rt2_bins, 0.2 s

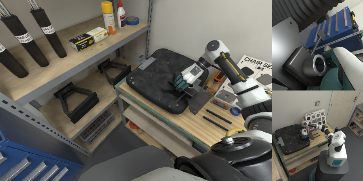R 387 -433 178, 24 10 -97, -37 93 0, 52, tips 16 13 124, 21 79 125, 4 80 125, -12 80 122, -27 75 109. Base. Head -20 50. Camera 72 -34 677, 59 -21 -78, -34 -94 0

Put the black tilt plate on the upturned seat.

0 139 125 128 128 128 110 157 128 128 128 128 128 128 128 128 128 128 128 128 128 128 128 128 128 128 128 128
